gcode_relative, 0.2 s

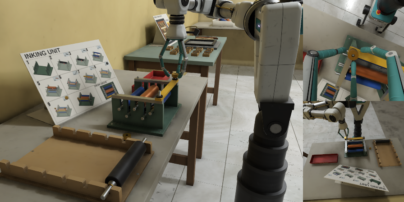R 361 -214 159, 0 0 -100, 20 98 0, 43, tips 0 -28 199, 24 14 200, -24 14 200. Camera 179 836 457, 24 -90 -37, -97 -26 0

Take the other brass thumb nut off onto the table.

G91 G1 X0.7 Y-0.3 Z0.0 A0.0 B0.0 C0.0 S41.8
M100 (thumb) 0.0 1.4 0.0
M100 (index) -1.5 -1.0 0.0
M100 (middle) 1.6 -1.0 0.0
